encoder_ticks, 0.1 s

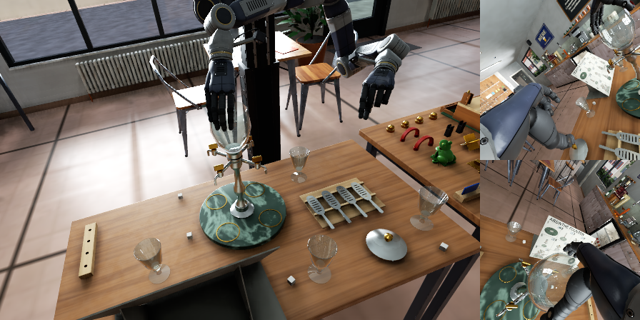R joints -53 96 93 125 -62 -63 -60, 431 -273 394, -1 0 -100, 94 -35 0, 96, tips 15 -24 116, 21 118 117, 4 118 118, -13 119 114, -27 113 96. L joints 62 23 -64 104 66 -60 -43, 501 97 331, 32 -38 -86, -56 66 -50, 48, tips 15 -4 124, 15 -89 125, 6 -43 74, -10 -40 66, -21 -39 59. Torso joints 701. Base. Camera 1110 -420 765, -78 18 -61, 30 95 -10
1441,3138,3103,3472,1346,1332,1364,96,15,-24,116,21,118,117,4,118,118,-13,119,114,-27,113,96,2748,2309,1316,3231,2795,1366,1553,48,15,-4,124,15,-89,125,6,-43,74,-10,-40,66,-21,-39,59,701,0,0,2048

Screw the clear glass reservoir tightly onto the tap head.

1540,3138,3110,3466,1414,1163,1096,96,15,-24,116,21,118,117,4,118,118,-13,119,114,-28,115,93,2749,2308,1316,3230,2795,1367,1552,47,15,-4,124,15,-89,125,6,-43,74,-10,-40,66,-21,-39,60,702,0,0,2048
